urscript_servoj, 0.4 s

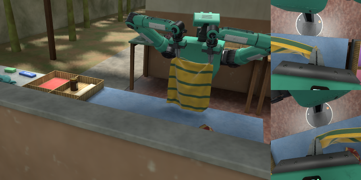R joints 137 35 -103 116 148 -92 81, 353 -108 386, -30 2 -95, 10 100 -1, 3. L joints 126 36 -92 113 142 -101 76, 373 116 384, -30 3 -95, 10 100 0, 3. Torso joints 556. Base. Camera 2065 298 903, -84 -35 -41, -40 92 2
servoj([2.3991, 0.6181, -1.7968, 2.0178, 2.5812, -1.6070, 1.4143]) # right
rq_move(249) # right
servoj([2.1943, 0.6207, -1.5970, 1.9667, 2.4699, -1.7621, 1.3183]) # left
rq_move(249) # left
set_torso([0.556])
set_base([0.000, 0.000, 0.0000])

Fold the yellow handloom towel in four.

servoj([2.3931, 0.6345, -1.7424, 2.0961, 2.6985, -1.6105, 1.4175]) # right
rq_move(248) # right
servoj([2.2434, 0.6604, -1.5849, 2.0928, 2.6442, -1.6923, 1.4698]) # left
rq_move(248) # left
set_base([0.000, 0.000, -0.0001])
